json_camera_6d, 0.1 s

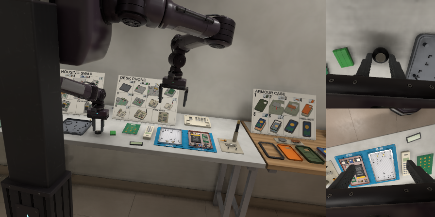R 45 -32 1136, -9 93 34, -98 -15 15, 110. L -370 117 1308, -10 93 34, -99 -12 5, 36. Base. Camera 1400, 9 -93 -34
{"right": {"position": [0.045, -0.032, 1.136], "rotation": [-0.193, 0.320, -0.928, -0.977, -0.154, 0.150], "gripper": 0.110}, "left": {"position": [-0.370, 0.117, 1.308], "rotation": [-0.090, 0.336, -0.938, -0.991, -0.122, 0.052], "gripper": 0.036}, "base": [0.000, 0.000, 0.000]}

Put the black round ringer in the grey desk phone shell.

{"right": {"position": [0.045, -0.032, 1.136], "rotation": [-0.193, 0.321, -0.927, -0.977, -0.153, 0.150], "gripper": 0.110}, "left": {"position": [-0.371, 0.121, 1.310], "rotation": [-0.090, 0.337, -0.937, -0.991, -0.121, 0.052], "gripper": 0.036}, "base": [0.000, 0.000, 0.000]}
